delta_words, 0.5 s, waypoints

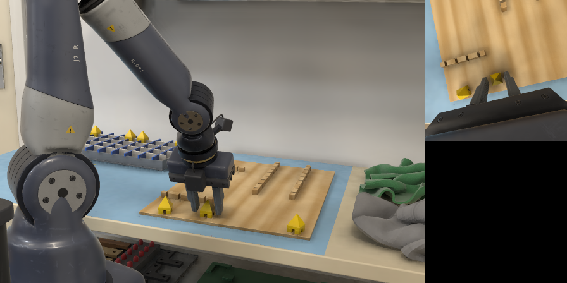R -3 344 908, 12 91 40, 95 0 -30, 36. Base. Camera 1171, 0 23 97, 100 -2 0

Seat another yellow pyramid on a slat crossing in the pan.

R down 3 close 21 B500500500
